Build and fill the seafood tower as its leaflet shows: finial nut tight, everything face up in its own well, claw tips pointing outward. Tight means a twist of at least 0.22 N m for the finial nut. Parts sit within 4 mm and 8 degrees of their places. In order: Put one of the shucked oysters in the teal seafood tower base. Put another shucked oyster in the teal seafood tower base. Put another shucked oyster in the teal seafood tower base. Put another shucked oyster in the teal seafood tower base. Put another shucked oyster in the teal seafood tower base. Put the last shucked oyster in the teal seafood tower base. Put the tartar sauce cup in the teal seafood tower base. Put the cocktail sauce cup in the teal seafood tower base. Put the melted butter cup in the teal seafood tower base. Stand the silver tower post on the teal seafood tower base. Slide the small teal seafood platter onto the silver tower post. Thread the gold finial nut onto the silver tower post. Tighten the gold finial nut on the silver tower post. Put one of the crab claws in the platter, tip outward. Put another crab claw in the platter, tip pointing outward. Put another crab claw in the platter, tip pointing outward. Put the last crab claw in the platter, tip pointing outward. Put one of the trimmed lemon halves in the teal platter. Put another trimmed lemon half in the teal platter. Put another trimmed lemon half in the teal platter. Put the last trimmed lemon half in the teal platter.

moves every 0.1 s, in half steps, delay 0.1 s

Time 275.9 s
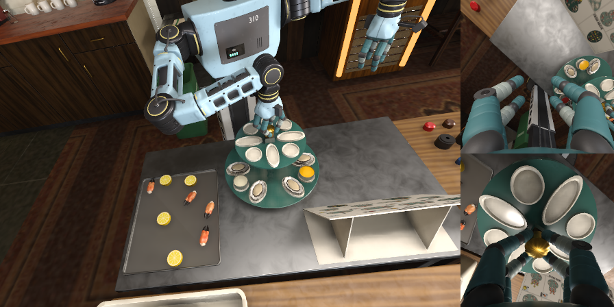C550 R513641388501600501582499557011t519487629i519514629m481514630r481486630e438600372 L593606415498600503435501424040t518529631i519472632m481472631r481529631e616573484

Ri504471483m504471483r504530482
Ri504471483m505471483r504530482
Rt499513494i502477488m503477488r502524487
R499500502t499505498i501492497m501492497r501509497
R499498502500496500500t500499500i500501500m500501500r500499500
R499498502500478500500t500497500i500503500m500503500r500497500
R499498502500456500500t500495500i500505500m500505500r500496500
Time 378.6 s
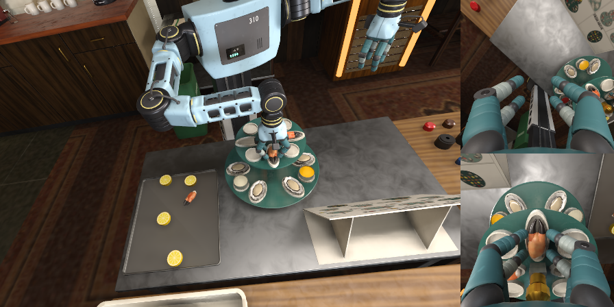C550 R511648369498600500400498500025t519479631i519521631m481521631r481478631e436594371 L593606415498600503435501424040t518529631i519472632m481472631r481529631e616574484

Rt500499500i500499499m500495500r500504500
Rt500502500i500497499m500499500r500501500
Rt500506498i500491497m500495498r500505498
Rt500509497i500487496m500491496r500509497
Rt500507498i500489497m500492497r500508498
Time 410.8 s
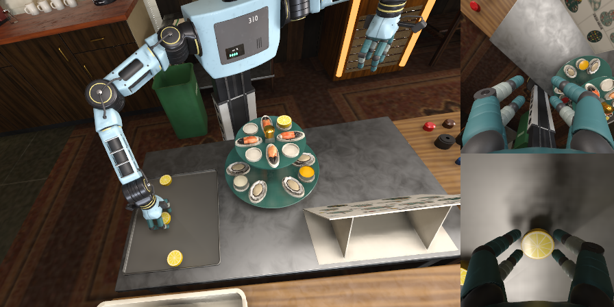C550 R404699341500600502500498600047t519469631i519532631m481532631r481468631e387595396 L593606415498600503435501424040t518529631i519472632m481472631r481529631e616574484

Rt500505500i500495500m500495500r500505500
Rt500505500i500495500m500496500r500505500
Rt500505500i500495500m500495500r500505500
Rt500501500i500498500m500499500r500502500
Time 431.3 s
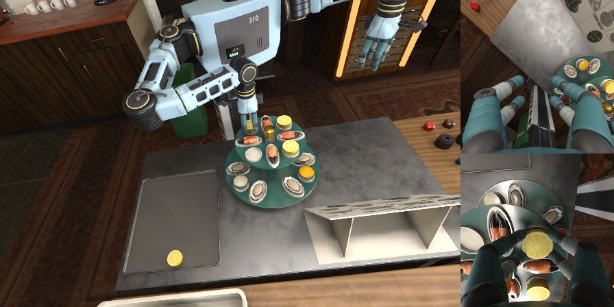C550 R496647404500600502500498600032t519476630i519524630m481525630r481475630e425594372 L593606415498600503435501424040t518529631i519472632m481472631r481529631e616574484

hold
R499502502t500505499i500493499m500491498r500508498
Rt500502500i500498500m500497500r500503500
Rt500499500i500501500m500501500r500499500
Rt500497500i500503500m500503500r500497500
Rt500495500i500505500m500505500r500495500
Rt500491500i500509500m500508500r500491500
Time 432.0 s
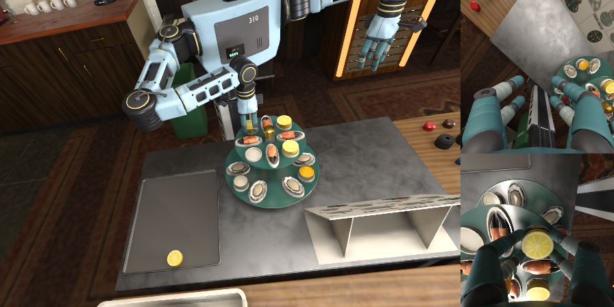C550 R496647404500600502500498600036t519474631i519526631m481528631r481473631e425594372 L593606415498600503435501424040t518529631i519472632m481472631r481529631e616574484

Rr500492500
Ri500505500m500504500r500495500
hold
hold
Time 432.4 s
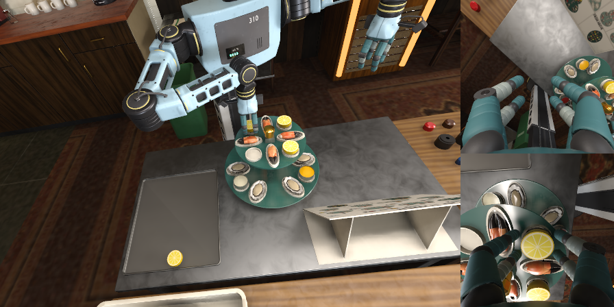C550 R496647404500600502500498600052t519466631i519534631m481534631r481466631e425594372 L593606415498600503435501424040t518529631i519472632m481472631r481529631e616574484

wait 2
R496488502
R496474502
R496452499
R491440491
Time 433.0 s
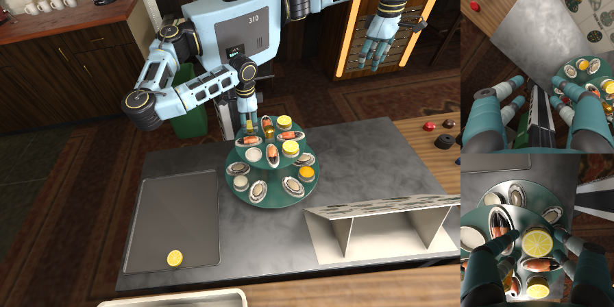C550 R496645404500600502500498600052t519466631i519534631m481534631r481466631e425593372 L593606415498600503435501424040t518529631i519472632m481472631r481529631e616574484

R473440468
R452450443
R436470421
R427486410
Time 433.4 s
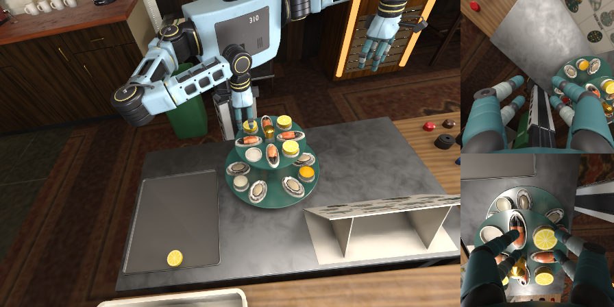C550 R491636397500600502500498600052t519466631i519534631m481534631r481466631e420589373 L593606415498600502435501424040t518529631i519472632m481472631r481529631e616574484

R423498405
R421504401
R424504400
R426506402
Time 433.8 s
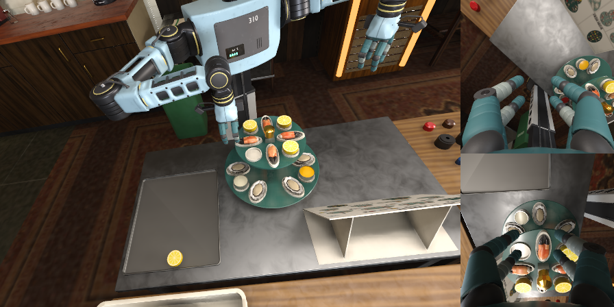C550 R479635381501600502500498600052t519466631i519534631m481534631r481466631e404587380 L593606415498600503435501424040t518529631i519472632m481472631r481529631e616574484

R426510404
R423518405i500501500e458490534
R423524405
R425528406t500499500m500501500r500499500
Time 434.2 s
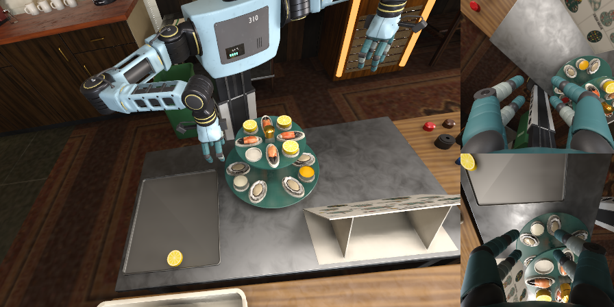C550 R467637365501600503500497600052t519466631i519534631m481534631r481466631e394586387 L593606415498600503435501424040t518529631i519472632m481472631r481529631e616573484

R425532406
R426532407i500501501
R425534406
R424534408t500499500i500502500m500501500r500499500
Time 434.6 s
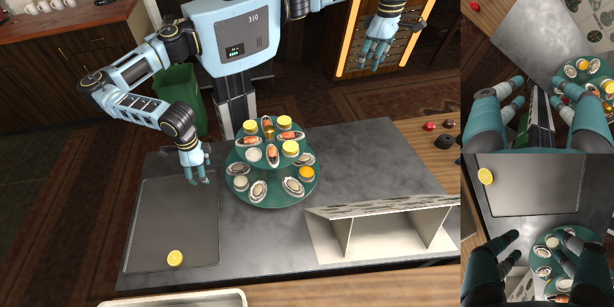C550 R454642349500600503500497600054t519465631i519535631m481535631r481465631e391585390 L593606415498600503435501424040t518529631i519472632m481472631r481529631e616573484

R422534409i500501500
R424534410i500501500m500502501r500498501
R426534412
R427534410t500499500i500501500
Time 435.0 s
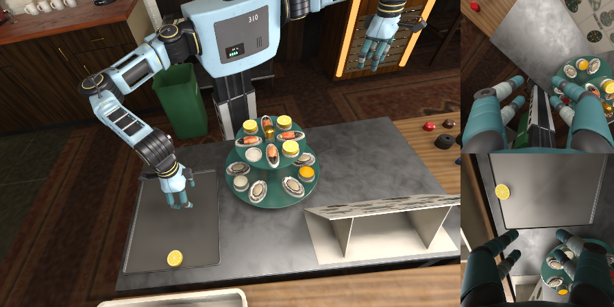C550 R442648333501600503500497600056t519464631i519536631m481536631r481464631e391587390 L593606415498600502435501424040t518529631i519472632m481472631r481529631e616573484

R428538408
R428540408
R436546414
R446548421
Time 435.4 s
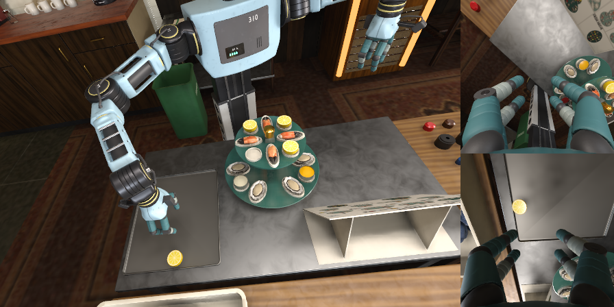C550 R430654317501600503500497600057t519463631i519537631m481537631r481463632e396589386 L593606415498600502435501424040t518529631i519472632m481472631r481529631e616573484

R460552436
R472550450
R480542466
R488532476
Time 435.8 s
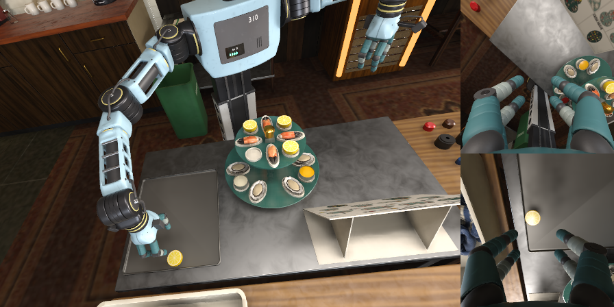C550 R423662306501600503500497600057t519463631i519537631m481537631r481463632e406593380 L593606415498600503435501424040t518529631i519472632m481472631r481529631e616573484

R494520488
hold
hold
hold
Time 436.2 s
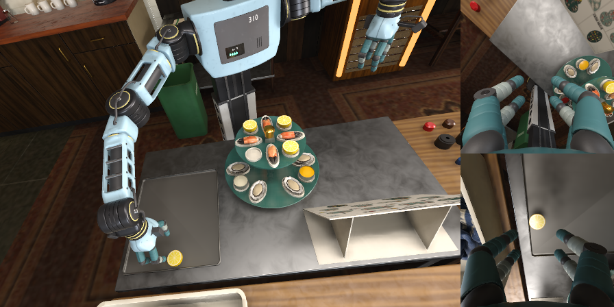C550 R421666304500600502500498600057t519463631i519537631m481537631r481463632e411595377 L593606415498600503435501424040t518529631i519472632m481472631r481529631e616573484

R500498503
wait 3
R502496504
R504496505
hold
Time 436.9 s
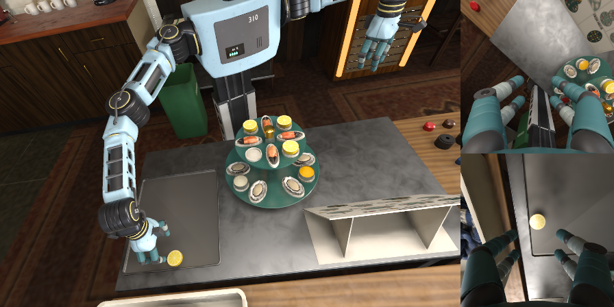C550 R421666304500600502500498600057t519463631i519537631m481537631r481463632e411595377 L593606415498600503435501424040t518529631i519472632m481472631r481529631e616573484

hold
hold
R500500503
R500508503e505504496 L500508503e501510496
R499522504e504520498 L500522503e501526496
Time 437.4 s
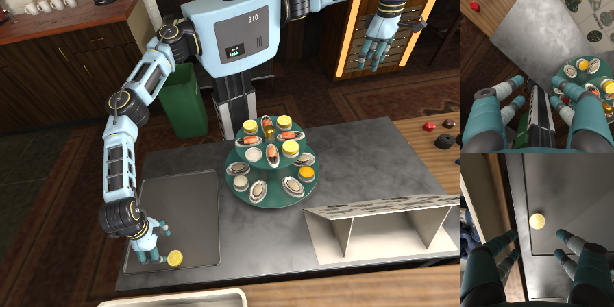C550 R422666304500600502500498600057t519463631i519537631m481537631r481463632e411595377 L593606415498600503435501424040t518529631i519472632m481472631r481529631e616573484

R499538504e505534496 L500540503e500538497
R499552504e508548496 L500554503e500546500
R499554502e508550496 L499554502e500548500
R499554502e507554497 L499554502e500552497
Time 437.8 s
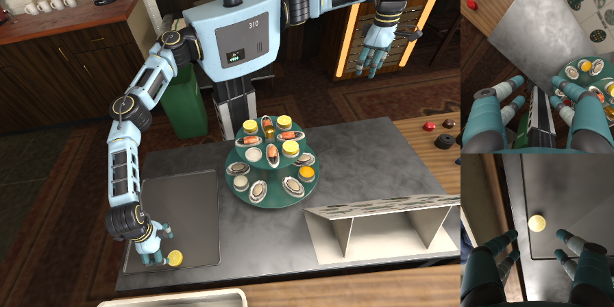C550 R422673304500600502500498600057t519463631i519537631m481537631r481463632e411599377 L593613415498600503435501424040t518529631i519472632m481472631r481529631e616578484

R500552503e507556497 L499554502e500554497
R500548503e504552498 L499550504e500550497
R500550503e504552498 L499550504e500552497
R500552503e504554498 L500552503e500554497
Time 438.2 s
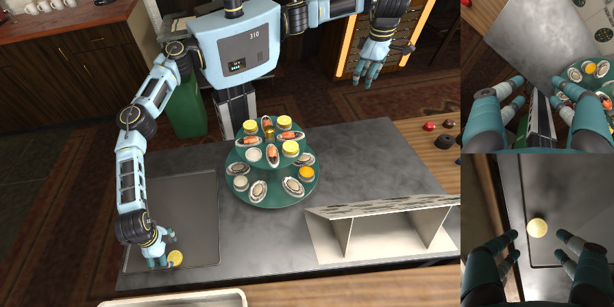C550 R422682304500600502500498600057t519463631i519537631m481537631r481463632e412608377 L593622415498600503435501424040t518529631i519472632m481472631r481529631e616587484

R500550503e503556500 L500550503e501556496
R500540503e500552500 L499542502e499552494
R500524503 L499526502
hold
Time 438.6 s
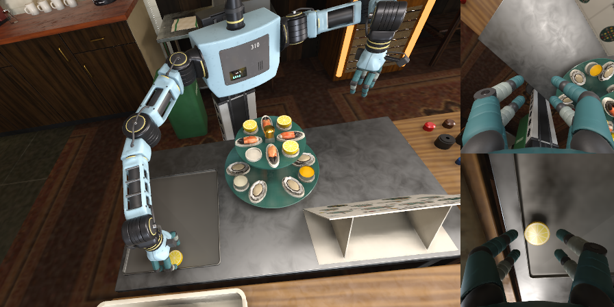C550 R422690304500600502500498600057t519463631i519537631m481537631r481463632e411617377 L593630415498600503435501424040t518529631i519472632m481472631r481529631e616596484

hold
R499500504
hold
hold
R500508503 L500500503
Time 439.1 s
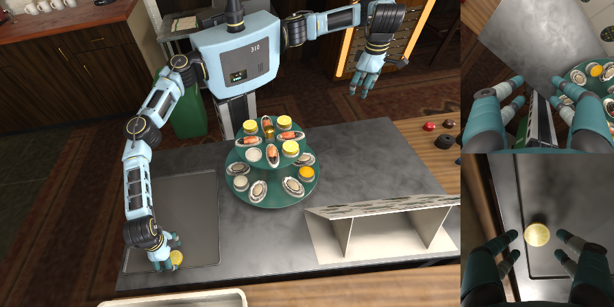C550 R422691304500600502500498600057t519463631i519537631m481537631r481463632e411619377 L593630415498600503435501424040t518529631i519472632m481472631r481529631e616598484

R500518503
R500528503
R500532503
R500532503
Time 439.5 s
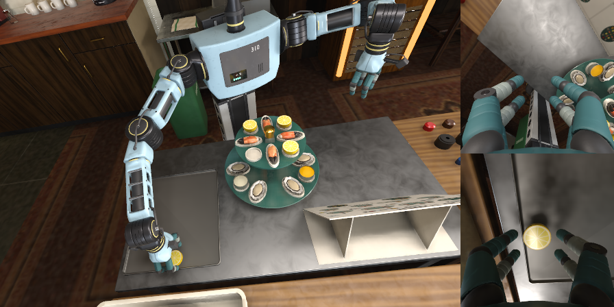C550 R422694304500600502500498600057t519463631i519537631m481537631r481463632e412620377 L593630415498600503435501424040t518529631i519472632m481472631r481529631e616598484

R500526503
R500520503
R499512504
R499506504
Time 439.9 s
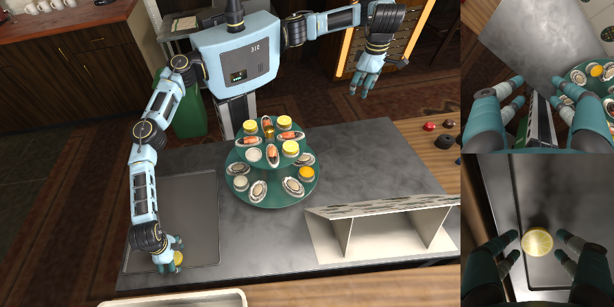C550 R422698304500600502500498600057t519463631i519537631m481537631r481463632e415622377 L593631415498600503435501424040t518529631i519472632m481472631r481529631e616598484

hold
hold
Rt500505501i500495500m500495500r500505500
hold
Ri500495500
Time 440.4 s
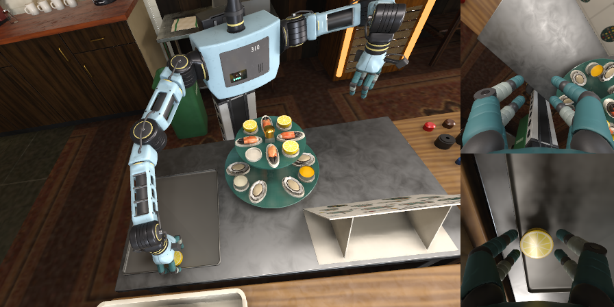C550 R422699304500600502500498600056t519464631i519536631m481536631r481464632e415623377 L593631415498600503435501424040t518529631i519472632m481472631r481529631e616598484

Rt500505500i500495500m500495500r500505500
Rt500506500i500495500m500495500r500505500
Ri500495500m500494500r500506500
Rt500506500i500495500m500494500r500506500
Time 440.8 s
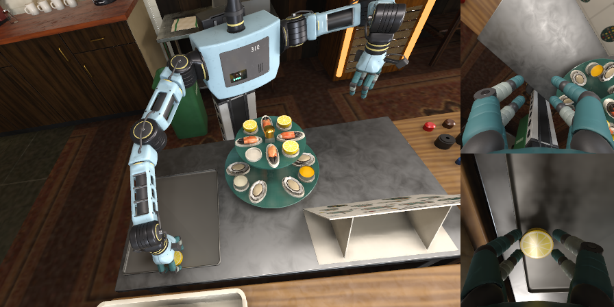C550 R422699304500600502500498600044t519471631i519530631m481531632r481469632e415623377 L593631415498600503435501424040t518529631i519472632m481472631r481529631e616598484

Rt500506500i500495500m500494500r500506500
Rt500501500i500499500m500499500r500506500
Rt500503499i500496499m500495499r500505499
Rt500506498i500490498m500490497r500509497
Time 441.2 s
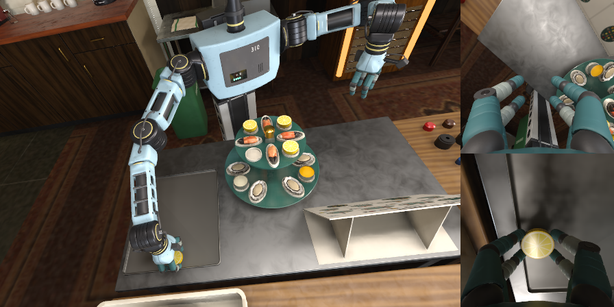C550 R422699304500600502500498600037t519474632i519528632m481527632r481474632e415623377 L593631415498600503435501424040t518529631i519472632m481472631r481529631e616598484

Rt500509497i500486496m500486496r500512496
Rt500506498i500489497m500489497r500509497
hold
hold
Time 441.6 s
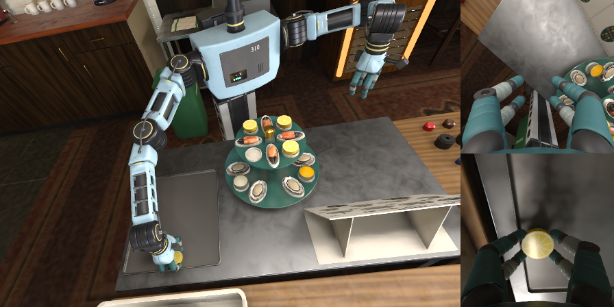C550 R422699304500600502500498600034t519476631i519526631m481526631r481475631e415623377 L593631415498600503435501424040t518529631i519472632m481472631r481529631e616598484

R500490503i500491498
R499478502
R500460503
R503442507
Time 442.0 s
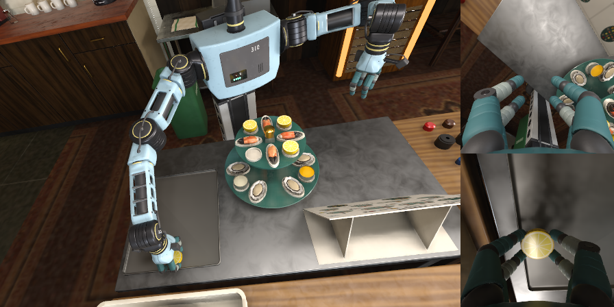C550 R422697304500600502500498600035t519475631i519526631m481526631r481475631e414622377 L593631415498600503435501424040t518529631i519472632m481472631r481529631e616598484

R515426521
R528414533
R542414551t499507498i500489497m500488497r500511497
R554416562t499508498i500487497m500487497r500512497
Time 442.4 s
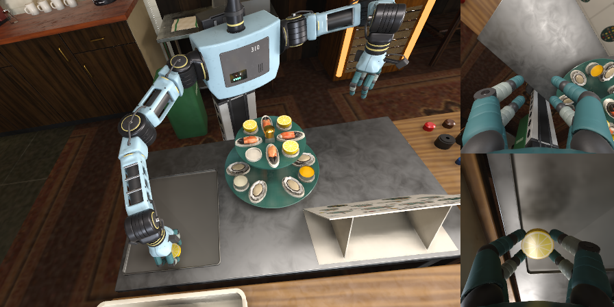C550 R425685307500600501500499600034t519476631i519526631m481526631r481475631e407617379 L593631415498600503435501424040t518529631i519472632m481472631r481529631e616598484

R562418572m500486496r500513496
R566418575t500508498
R566418575
R568418574
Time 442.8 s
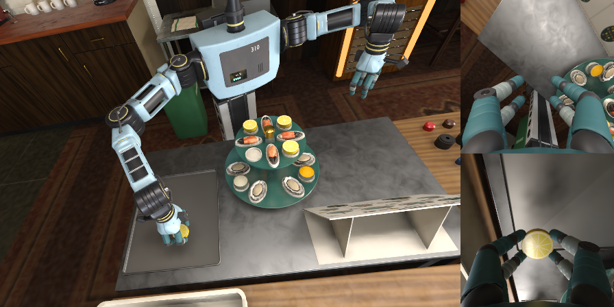C550 R435672318500600500500500600034t519476631i519526631m481525631r481476631e398612384 L593631415498600503435501424040t518529631i519472632m481472631r481529631e616598484

R567418571
R567420571
R569424572
R569428575
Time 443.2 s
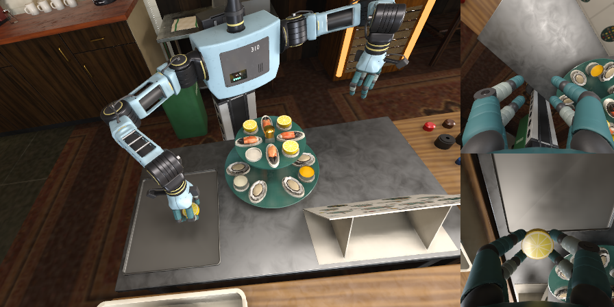C550 R446658330500600500500500600034t519476631i519526631m481525631r481476631e395609386 L593631415498600503435501424040t518529631i519472632m481472631r481529631e616598484

R571432576
R574436578
R575438581
R575440584e530482480
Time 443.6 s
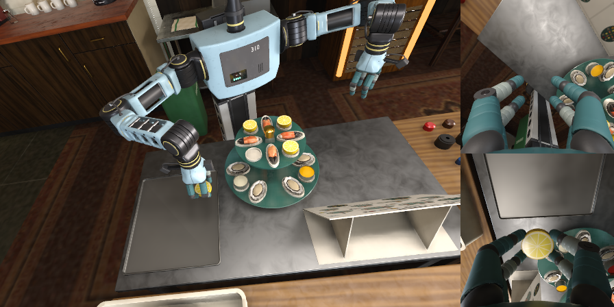C550 R458647342500600501500499600033t519476631i519526631m481525631r481476631e396607385 L593631415498600503435501424040t518529631i519472632m481472631r481529631e616598484

R578446584
R581454583
R590464580
R598474576
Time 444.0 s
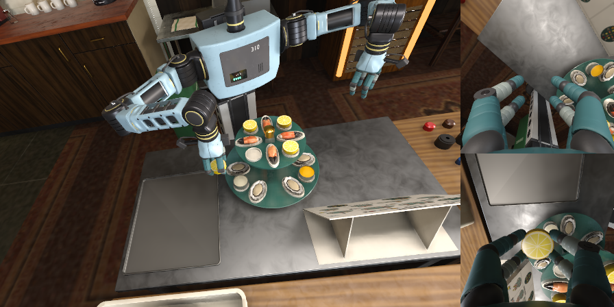C550 R471638356500600501500499600033t519476631i519526631m481525631r481476631e401604381 L593631415498600503435501424040t518529631i519472632m481472631r481529631e616598484

R603486570e580482461
R603496565e581472467
R595508556
R579518548
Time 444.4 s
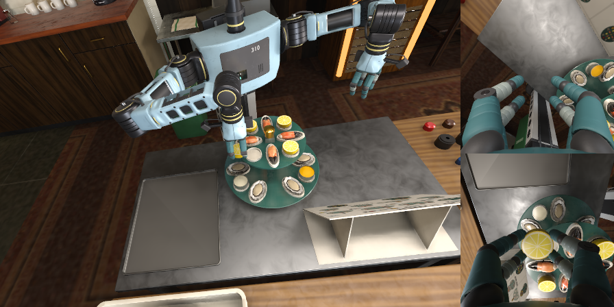C550 R490637368499600501500499600033t519476631i519526631m481525631r481476631e416600374 L593631415498600503435501424040t518529631i519472632m481472631r481529631e616599484

R554530534
R529538521
R510534510
R501524506
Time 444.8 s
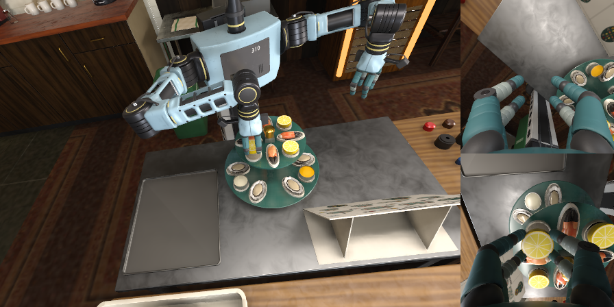C550 R497641372499600502500498600033t519476630i519526631m481525631r481476631e422601372 L593631415498600503435501424040t518529631i519472632m481472631r481529631e616599484

R499514502t499505499i500491498m500491498r500508498
hold
hold
hold
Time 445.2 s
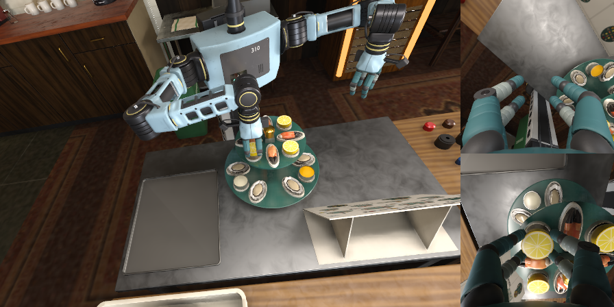C550 R497644372500600502500498600034t519476631i519526631m481525631r481476631e422602372 L593631415498600503435501424040t518529631i519472632m481472631r481529631e616599484

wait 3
R496498502
hold
hold
R497500500
hold
hold
R497506500
R497512500
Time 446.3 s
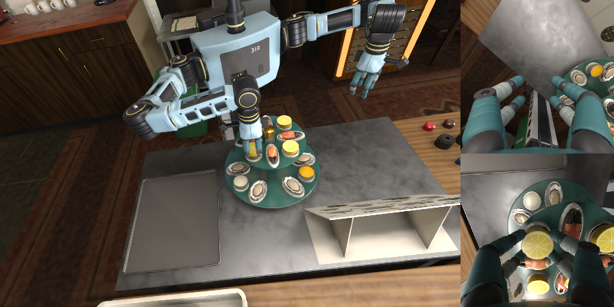C550 R497644372500600502500498600034t519476631i519526631m481525631r481476631e421602372 L593631415498600503435501424040t518529631i519472632m481472631r481529631e616599484

R497516500
R497514500
R497510500
hold
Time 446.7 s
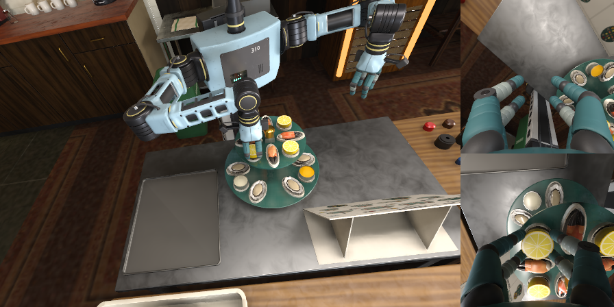C550 R497646372500600502500498600034t519476631i519526631m481525631r481476631e421603372 L593631415498600503435501424040t518529631i519472632m481472631r481529631e616599484

R498502503
hold
hold
hold
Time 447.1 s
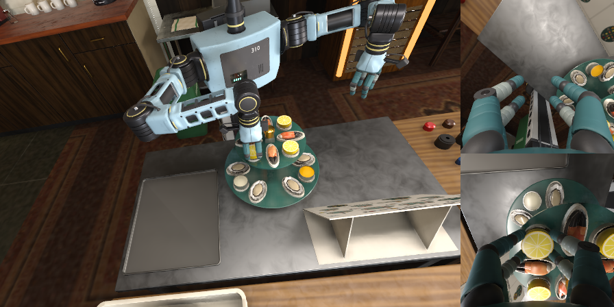C550 R497647372500600502500498600034t519476631i519526631m481525631r481476631e421604372 L593631415498600503435501424040t518529631i519472632m481472631r481529631e616599484

Rt500504499i500493498m500493498r500506498
Rt500501500i500498500m500498500r500502500
Rt500499500i500501500m500501500r500499500
Rt500497500i500503500m500503500r500497500
Rt500495500i500505500m500505500r500495500
Rt500491500i500508500m500508500r500491500
Ri500506500r500493500
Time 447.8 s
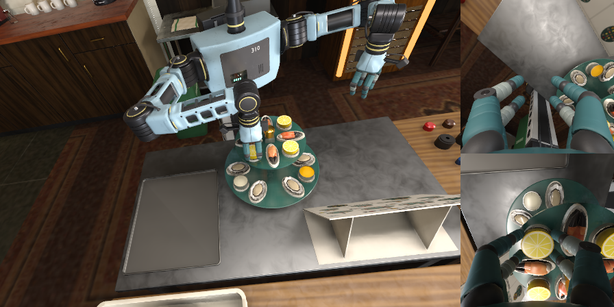C550 R497647372500600502500498600040t519473631i519529631m481528631r481472631e421604372 L593631415498600503435501424040t518529631i519472632m481472631r481529631e616599484

Rt499496500m500504500
Ri500501500r500498500
hold
R499498502
R499490502
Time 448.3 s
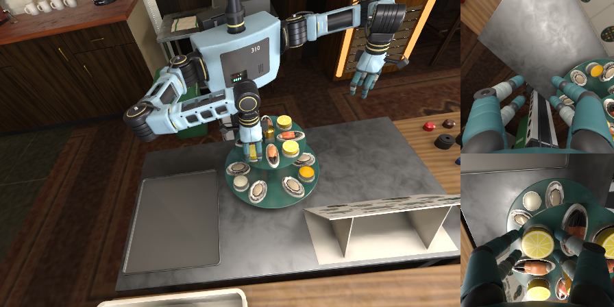C550 R497647372500600502500498600052t518466631i519534631m481534631r481466631e421604372 L593631415498600503435501424040t518529631i519472632m481472631r481529631e616599484

R499480502t500499500i500501500m500501500
R499464502e507478500
R499450502t500496500i500504500m500504500r500496500
R499432502m500504500
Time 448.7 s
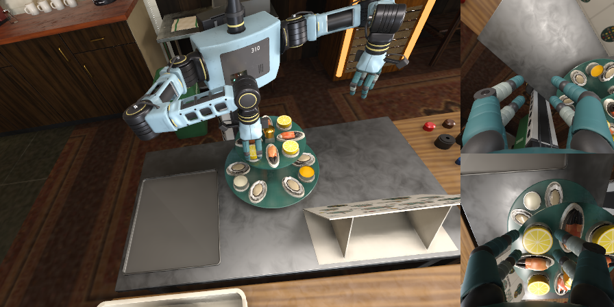C550 R497643372500600502500498600053t518465631i519534631m481534631r481466631e421602372 L593631415498600503435501424040t518529631i519472632m481472631r481529631e616599484

R496418502t500495500i500506500m500506500r500494500e510458503
R493414503t500493500i500507500m500507500r500493500e506450505
R490418503t500495500e503442510
R489430505t500493500i500507500m500507500r500493500
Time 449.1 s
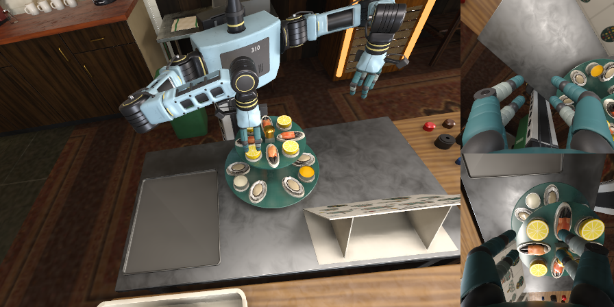C550 R497630372500600502500498600066t518459631i519541631m481540631r481460631e422596373 L593631415498600503435501424040t518529631i519472632m481472631r481529631e616598484

R490442503m500506500r500494500e499454512
R492456504t500495500i500505500m500506500r500495500
R496470502e500468510
R496484502m500502500r500498500
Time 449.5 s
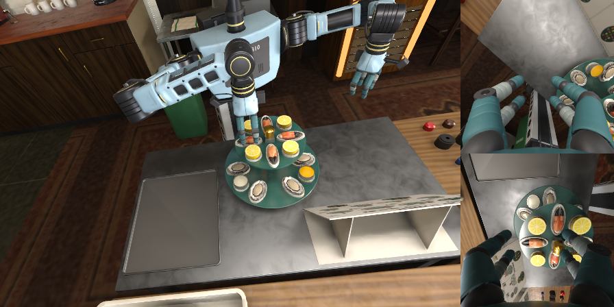C550 R495621372500600502500498600077t518453631i519546631m481547631r481454631e422588375 L593631415498600503435501424040t518529631i519472632m481472631r481529631e616598484

hold
Ri500501500
hold
hold
R484500498
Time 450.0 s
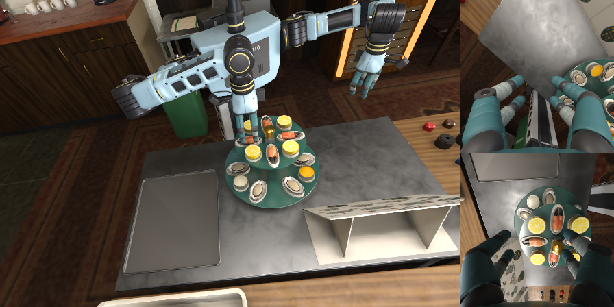C550 R495620372500600502500498600079t518452631i519548631m481548631r481452631e422585376 L593631415498600503435501424040t518529631i519472632m481472631r481529631e616598484

R469500495
R447502488
R431504482
R413508477
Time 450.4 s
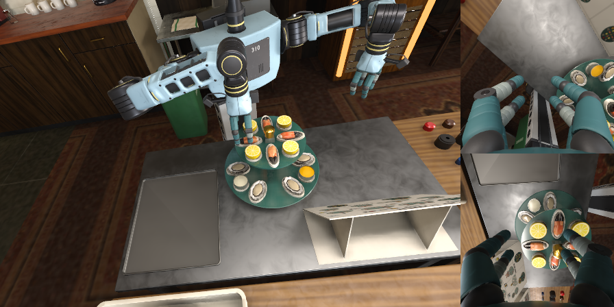C550 R490620371500600502500498600080t518452631i519548631m481548631r481452631e418586376 L593631415498600503435501424040t518529631i519472632m481472631r481529631e616598484

R403510474
R395510471
R395508468
R395506468
